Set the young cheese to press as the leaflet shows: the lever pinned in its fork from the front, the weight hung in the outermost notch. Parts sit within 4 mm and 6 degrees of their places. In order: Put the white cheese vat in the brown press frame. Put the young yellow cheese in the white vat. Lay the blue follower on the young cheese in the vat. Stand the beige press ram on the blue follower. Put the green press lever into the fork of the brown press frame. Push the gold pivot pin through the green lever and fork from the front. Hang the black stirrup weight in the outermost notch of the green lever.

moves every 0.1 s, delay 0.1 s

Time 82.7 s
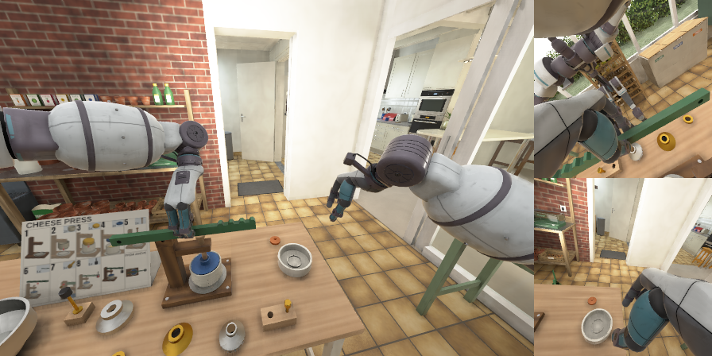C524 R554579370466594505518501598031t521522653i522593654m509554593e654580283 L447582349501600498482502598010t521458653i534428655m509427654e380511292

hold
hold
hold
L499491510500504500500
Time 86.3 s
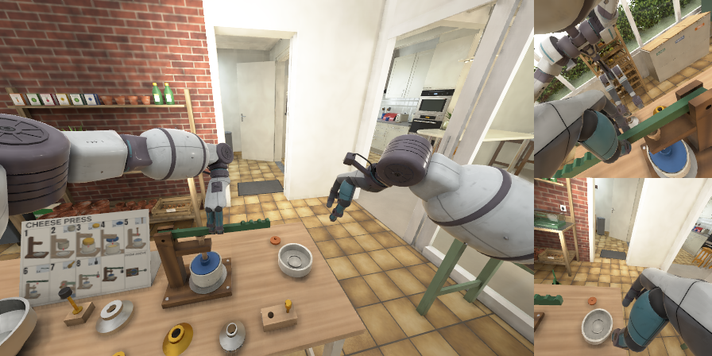C524 R554579370466594505518501598031t521522653i522593654m509554593e654580283 L458603376499600497479503598010t522458653i534428655m509427654e408522312

hold
Rt500496501i501506501m499500505 Li497513495
Rt500486502i504518502m498504525
Rt501478502i505529501m498531551
Rt501470498i506528498m499558553
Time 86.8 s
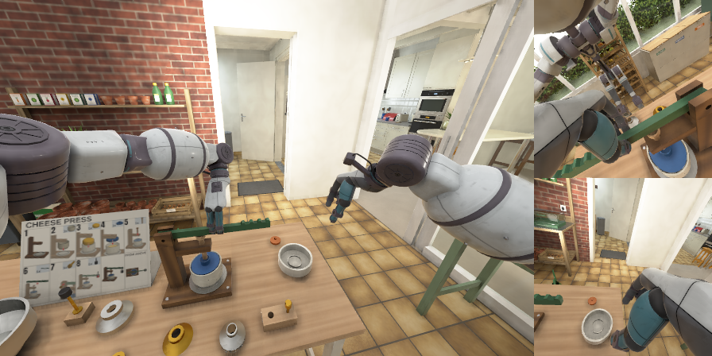C524 R554579370466594505518501598055t521510655i525611657m507559620e654580283 L458603376499600497479503598010t521458653i534428655m509427654e408522312

Ri508518497m502569535
Rt500486497m502541513
Rm502523501
Rm501510499
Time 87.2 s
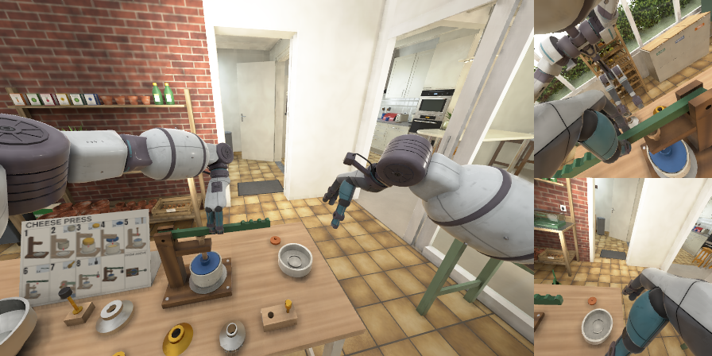C524 R554579370466594505518501598117t522487652i533625655m509623655e654580283 L458603376499600497479503598010t521458653i533428655m509427654e408522312

hold
Rm500503500
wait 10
R495509496500496498500t500505501i501502499m500499500
R489519492501491497500t500509502i501498500m500496500
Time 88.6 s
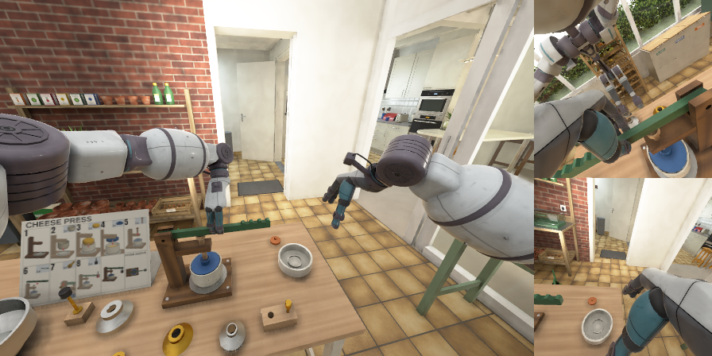C524 R554579370466594505518501598119t521486652i533625655m509630655e654580283 L458603376499600497479503598010t521458653i533428655m509427654e408522312

R483531488501486495500t500511501i501495499m500492500
R480536486502484494500t500511501i501494499m500490500
R477539484502483493500t500511500m500489500
R477539483502482493500t500510500i500495499m500489500
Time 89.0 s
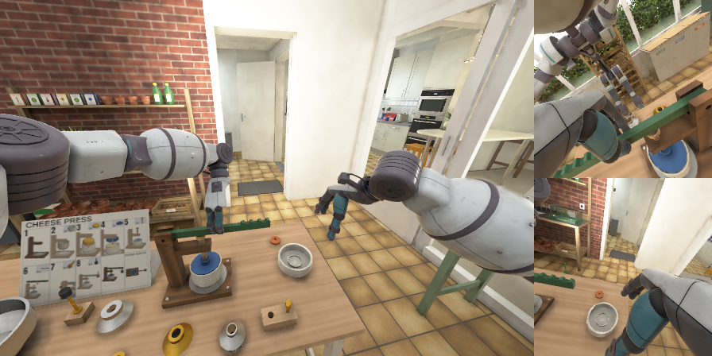C524 R547592365473596501498498600099t522500654i534617655m509621655e654584281 L458603376499600497479503598010t521458653i533428655m509427654e408522312

R477538482502482494500t500510500i500493500m500489500
R477539482502482494500t500510500i500490500m500489500
R476539481502482494500t500510500i500489500m500489500
R476539480502482494500t500509500i500490500m500489500
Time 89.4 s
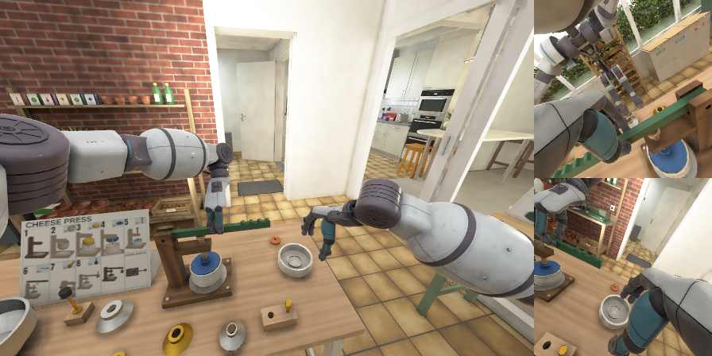C524 R538608358483599499473497596076t522512654i534608655m509607655e652590281 L458602376499600497479503598010t521458653i533428655m509427654e408522312

R476540479502482493500t500508500i500490500m500489500e493514501
R476541478502482493500t500508500i500490500m500489500
R476540478502482494500t500508500i500489500m500495500
R477539478502483495500t500502500i500495500m500495500
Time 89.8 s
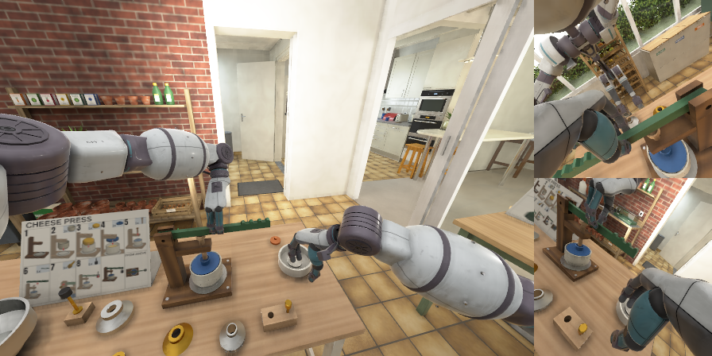C524 R529624349494600499450498586052t522522654i534595655m509594655e648597281 L458603376499600497479503598010t521458653i533428655m509427654e408522312

R481532481501486496500t500503500i500496500m500496500
R486523486501490497500t500501499i500498499m500498499
R493512493501495498500t500509498i499494499m500496499
Rt500501500i500499500m501500500
